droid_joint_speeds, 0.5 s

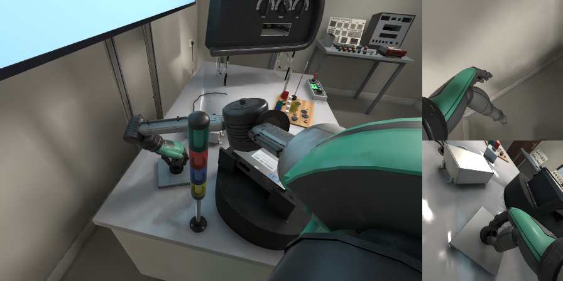R joints 74 30 -93 63 60 -102 147, 529 -297 801, -1 0 -100, -37 -93 0, 12, tips 13 35 123, 24 58 125, 5 66 126, -10 43 56, -22 42 51. L joints 16 46 -23 124 14 -96 68, 451 280 888, -1 0 -100, -82 -57 1, 96, tips 15 12 123, 21 -106 124, 4 -106 125, -13 -107 122, -28 -104 102. Torso joints 285. Base. Head -42 38. Camera 102 -58 1347, 53 -53 -66, -67 -74 6

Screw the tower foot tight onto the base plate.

[0.00, 0.00, 0.00, -0.01, 0.00, 0.00, 0.00, 0.70, -0.004, -0.039, 0.007, 0.004, 0.028, 0.003, -0.001, 0.031, 0.004, 0.000, -0.002, 0.004, -0.001, 0.001, 0.003, 0.00, 0.00, 0.00, 0.00, 0.00, 0.00, 0.00, 0.00, 0.000, 0.000, 0.000, 0.000, 0.000, 0.000, 0.000, 0.000, 0.000, 0.000, 0.000, 0.000, 0.000, 0.000, 0.000, 0.000, 0.000, 0.000, 0.000, 0.00, 0.00]
